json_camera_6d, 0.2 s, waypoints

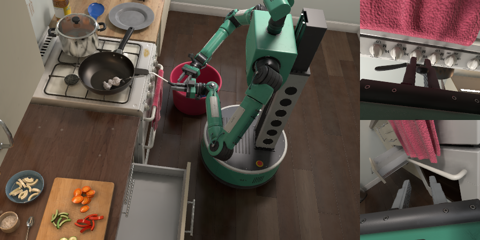R 14 -241 2321, -58 71 -40, -79 -37 49, 36. L -36 -182 2024, -100 -9 -3, -5 77 -63, 14. Camera 2291, 8 -62 -78
{"right": {"position": [0.014, -0.241, 2.321], "rotation": [-0.198, -0.599, -0.776, -0.792, -0.369, 0.487], "gripper": 0.036}, "left": {"position": [-0.036, -0.182, 2.024], "rotation": [-0.078, 0.626, 0.776, -0.053, 0.774, -0.630], "gripper": 0.014}}

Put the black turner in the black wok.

{"right": {"position": [0.014, -0.241, 2.321], "rotation": [-0.198, -0.598, -0.776, -0.792, -0.369, 0.487], "gripper": 0.036}, "left": {"position": [-0.028, -0.190, 2.026], "rotation": [-0.076, 0.626, 0.776, -0.052, 0.775, -0.630], "gripper": 0.000}}
